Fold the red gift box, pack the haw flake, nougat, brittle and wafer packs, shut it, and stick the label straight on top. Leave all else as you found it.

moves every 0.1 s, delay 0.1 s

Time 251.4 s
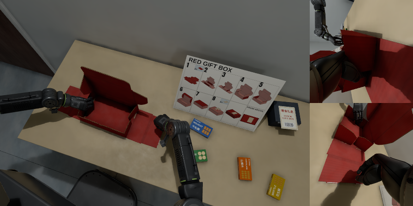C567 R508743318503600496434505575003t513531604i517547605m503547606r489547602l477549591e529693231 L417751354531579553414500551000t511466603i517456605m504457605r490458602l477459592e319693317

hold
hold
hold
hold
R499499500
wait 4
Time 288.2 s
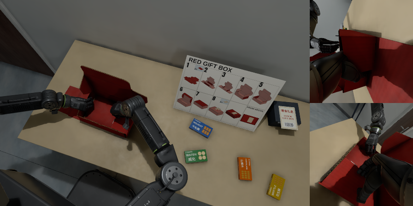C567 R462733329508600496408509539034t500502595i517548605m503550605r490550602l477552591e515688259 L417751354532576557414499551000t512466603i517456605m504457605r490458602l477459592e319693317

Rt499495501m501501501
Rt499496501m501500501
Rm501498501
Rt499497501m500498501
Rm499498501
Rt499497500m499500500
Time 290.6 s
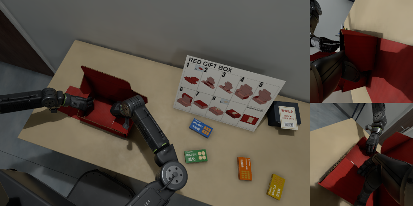C567 R462733329508600496408509539055t494482596i517548605m503551605r490550602l477552591e515688259 L417751354531579553414500551000t512466603i517456605m504457605r490458602l477459592e319692317

R501500499t514508507i498523503m501489487r501489490l503490494
R508500497t518508507i497542499m503485457r502480466l507479474
R515500494i497543497m503489456r501486458l504484461
R519501492i496534491m501498474r500495469l502493467
R518500492i497510496r500502487l499502486
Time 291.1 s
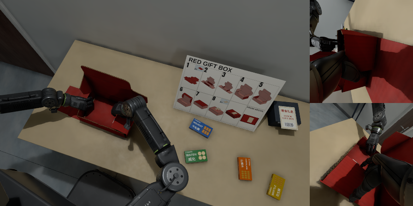C567 R465733328508600496408509539061t511489603i515588604m506537563r491532565l483531559e517688256 L417751354531579553414500551000t512466603i517456605m504457605r490458602l477459592e319692317

R515500493i499498501m500499500r500500496l500500497
R513500495i500495502l500500498e506497494
R510501496r500500498l500500498
R508501497
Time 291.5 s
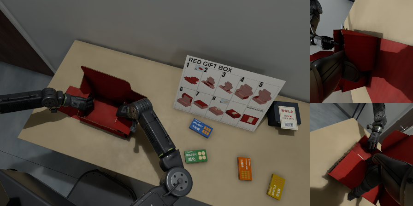C567 R470733326508600496408508539061t512490603i513590604m505536561r491533558l482533551e520688254 L417751354531579553414500551000t512466603i517456605m504457605r490458602l477459592e319693317

R505501498m500500501
Rr500500499
hold
Rr500501499
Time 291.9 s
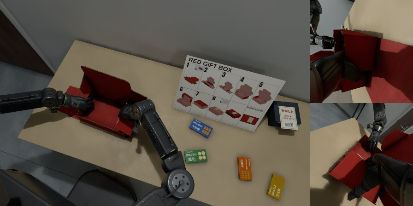C567 R471733325508600496408508539060t512490603i513589604m505536562r491534556l482533550e520687253 L417751354531579553414500551000t512466603i517456605m504457605r490458602l477459592e319693317

hold
Rm499501501
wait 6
Ri500499500
Rm501500500
Li499517492l499502499
hold
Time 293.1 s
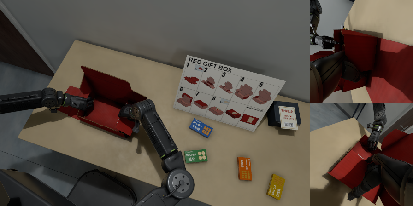C567 R471733325508600496408509539060t512490603i513588604m505537563r491534556l482533550e520687253 L417751354531579553414500551000t512466603i518456605m504457605r490458602l477459592e319693317

Ri500501500
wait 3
Lr500503498l501502499
hold
Ri501503498m500501504r500499502l501500502
Rr500501504l501501503
Ri502503499m500501504r499501504l499500503
Ri501506497m500502504r499501504l499500504 L500502499
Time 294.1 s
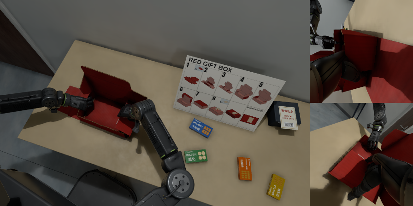C567 R472733325508600496408509539062t512490603i514592602m505537566r491534559l483533552e520687253 L417751354531579553414500551000t512466604i518456605m504457605r489458601l477459592e319693317

Ri501506497m499502504r499501504l499500504
Rm499502504r500501504
Ri500507496m499502504r500501504l500501504
Ri500507496m500502504r500502504l500501504
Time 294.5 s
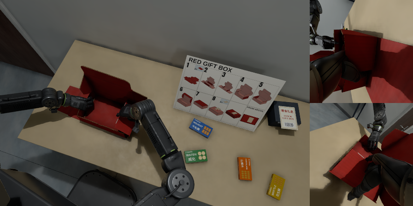C567 R472733325508600496408509539066t512490603i515598599m505539570r491535563l481533557e520687253 L417751354531579553414500551000t512466604i518456605m504457605r489458601l477460592e319693317

Ri500507496m500503504r500502504l500502504
Ri500506496m500503504r500502504l500502504
Ri500505496m500503504r500502504l500502504 Li498518490m500508495r501503499l502501500
Ri500505496m499503504r500502504l500502504
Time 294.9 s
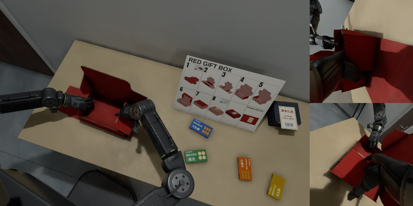C567 R471733325508600496408509539072t512490603i515607594m505542575r491537568l481535562e520687253 L417751354531579553414500551000t512466604i518456605m504457605r489458601l477459592e319693317

Ri501505496m499503504r500502504l500502504
Ri503505497m499501503
Ri504503498m500498501r500501503l500501503 Li499517491l500502499
Ri504501499m500498501
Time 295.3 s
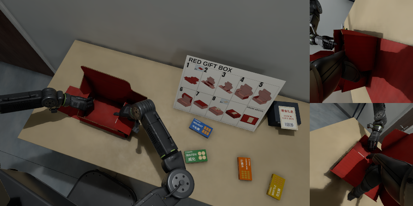C567 R472733325508600496408509539077t512490603i517613589m504545580r491539573l481537566e520687253 L417751354531579553414500551000t512466603i517456605m503457605r490458602l478459592e319693317

Rm501496500r500500502l500501502 L500503500
R500499498m500496500r500500502l500500502
Rm500497500r500500502l500500502 L500502499
Rm500499502r500500502l500500502
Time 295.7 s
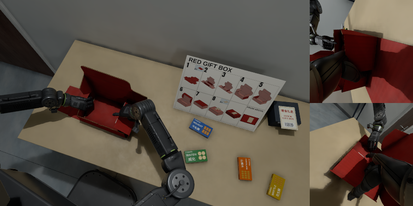C567 R471733325508600496408508539075t512490603i520613589m504540580r491539576l481538569e520687253 L417751354531579553414500551000t512466604i518456605m503457605r490458602l477459592e319693317

Rm500502504r500500502l500501502
Rm500504504r500500502l500501502
Rm500504504r500500502 L500503499
Rm500504504r501497500l501497500
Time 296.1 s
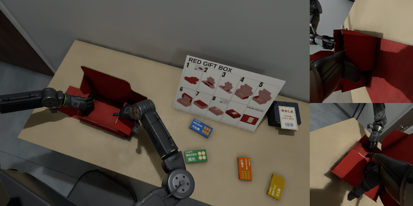C567 R472733325508600496408509539075t512490603i520613589m504542584r491539578l480538572e520687253 L417751354531579553414500551000t512466604i518456605m503457605r490458602l477459592e319693317

Rm500505504r500501503l501501502 L500502499
Rm501505504r499504504l501504503
Ri500500501m501505504r499504504l501504503
Rm501505504r500504504l500504503
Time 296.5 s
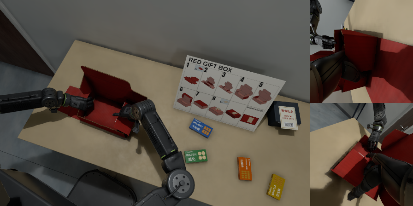C567 R472733325508600496408509539077t512490603i520613589m505546587r490541582l481540574e520687253 L417751354531579553414500551000t512466604i518456605m503457605r490458602l477459592e319693317

Rm500505504r500505504l500504503
Ri500501499m499505504r500505504l500504503
Rm499506503r500505503l499504503
Ri500502498m499506503r500505503l499504502
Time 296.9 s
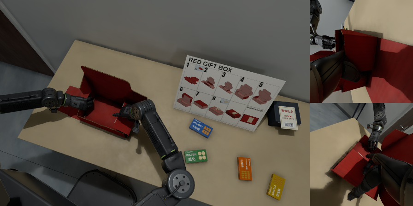C567 R472733325508600496408508539080t512490603i520614589m505550591r490546587l481544578e520687253 L417751354531579553414500551000t512466604i518456605m503457605r490458602l477459592e319693317

Rm499506503r500505503l500503502
Ri501502498m500506503r500506503l500502502
Ri501502498m501506503r500505503
Rm502506503l500501502
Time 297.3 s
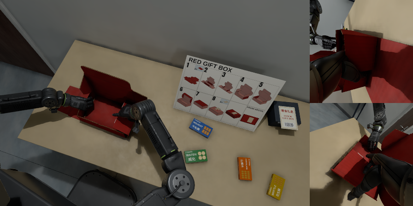C567 R472733325508600496408508539081t512490603i520614589m504556594r490553590l480548580e520687253 L417751354531579553414500551000t512466604i518456605m503457605r490458602l477459592e319693317

Rm502506502r500502502l500501502
Rm502506502r500502502l500502502
Rm502506502 Li498518491
Rm501504499r500497501l500497501
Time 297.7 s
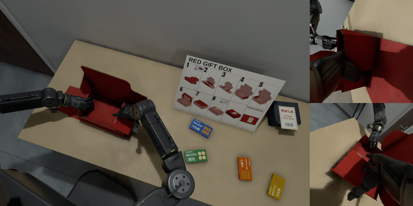C567 R472733325508600496408508539081t512489603i520615588m506561597r490556593l480549583e520687253 L417751354531579553414500551000t512466604i518456605m503457605r490458602l477459592e319693317

Rm500504499r500505502l500501501
Rm500507502r500506502l501503501
Rm499507502l501506502
Rm498507502r500507502l501506501
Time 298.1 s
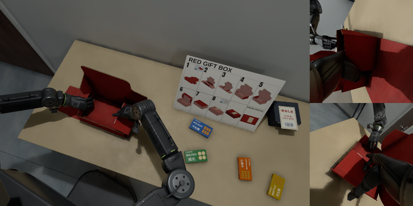C567 R472733325508600496408508539081t512489603i521615588m506566597r490560595l480551584e520687253 L417751354531579553414500551000t512466604i518456605m503457605r490458602l477459592e319693317

Rm498507501r500507501l500506501
Rm497507501r500507501l500506501
Rm498507501r500505501
Rm499507501l500503501
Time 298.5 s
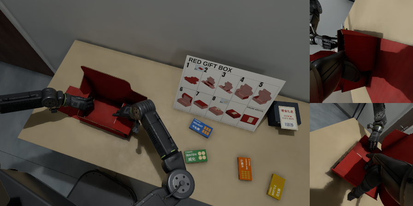C567 R472733325508600496408508539081t512489603i521615588m504572598r490568597l481558586e520687253 L417751354531579553414500551000t512466604i518456605m503457605r490458602l477459592e319693317

Rm502507501r500502501l500503501
Rm503507500r500502501
Rm503507500r500502501l500502501
Rm504507500r500502501l500502501
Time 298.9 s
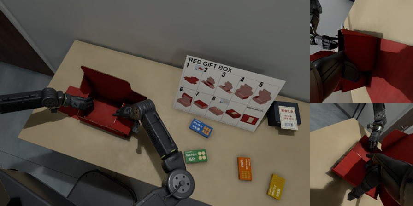C567 R472733325508600496408508539081t512489603i521615588m505578598r490571598l481562587e520687253 L417751354531579553414500551000t512466604i518456605m503457605r490458602l477459592e319693317

Rm503507500r500502501l500502501
Rm502507500r500502501l500502501
Rm499507500r500502501l500502501
Rm497507499r500502501l500502501
